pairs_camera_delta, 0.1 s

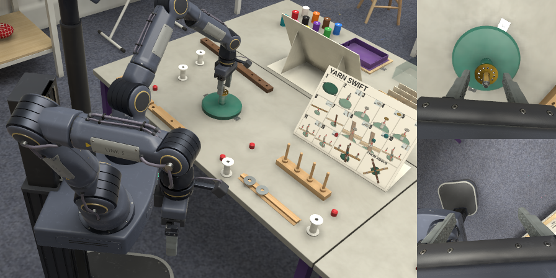R -71 190 1059, -7 75 66, -8 65 -75, 110. L 63 -207 2000, -7 75 66, -49 55 -68, 57. Base. Camera 1260, 7 -75 -66

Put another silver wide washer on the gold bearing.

R: position x=+0 y=+0 z=+0 rotation rx=+0.0 ry=+0.1 rz=-0.1 | L: position x=+7 y=-24 z=-36 rotation rx=+0.0 ry=+0.1 rz=+0.0 | base forward=+0 left=+0 turn_left=+0.0
